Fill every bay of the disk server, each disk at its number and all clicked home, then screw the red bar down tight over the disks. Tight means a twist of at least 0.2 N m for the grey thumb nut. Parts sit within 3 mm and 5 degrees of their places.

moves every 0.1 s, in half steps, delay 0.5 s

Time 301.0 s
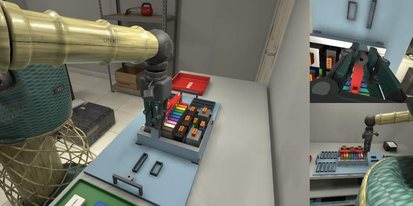C531 R500590374499600500415499552021e419507289

R498504499498572500500
R498502499498570500500
R498504500498570500500
R498504500498572500500
R498504500498572500500
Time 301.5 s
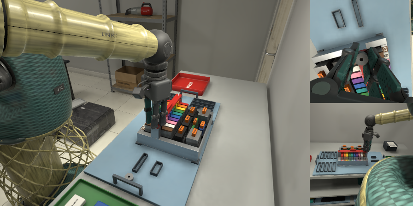C531 R500590374500600501453499588021e418501292

R498502500499570502500
R498504500499570502500
R498504500498572500500
R498504500498572500500
R498502500499572502500
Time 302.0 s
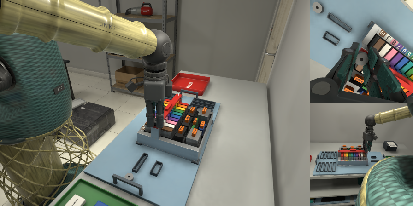C531 R500590374500600500518500598021e416492298

R498504500500570502500
R498504500498570500500
R498504500499572502500
R498502500500552502500
R498502500498524500500
